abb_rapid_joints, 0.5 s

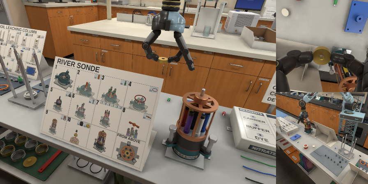R joints 23 40 -25 93 20 52 40, 610 -459 269, -1 0 -100, -8 -100 0, 34, tips 0 -30 158, 30 108 170, 0 27 159, -30 106 171. Torso joints 606. Base. Camera 3 -413 480, 86 6 -51, 11 -99 6
MoveAbsJ [22.6,40.2,-24.7,92.9,19.8,51.5,40.2], vmax, fine, tool0;
g_MoveTo 33.8;
Set_thumb [0.0,-30.3,157.7];
Set_index [30.3,108.0,170.4];
Set_middle [0.0,26.8,159.5];
Set_ring [-30.3,106.2,171.4];
Set_torso [606.0];
Set_base [0.0,0.0,0.0];

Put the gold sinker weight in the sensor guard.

MoveAbsJ [28.9,40.1,-25.2,90.7,19.4,53.8,34.3], vmax, fine, tool0;
g_MoveTo 19.0;
Set_thumb [0.0,-22.6,154.4];
Set_index [30.3,107.8,170.6];
Set_middle [0.0,13.9,154.5];
Set_ring [-30.3,105.9,171.6];
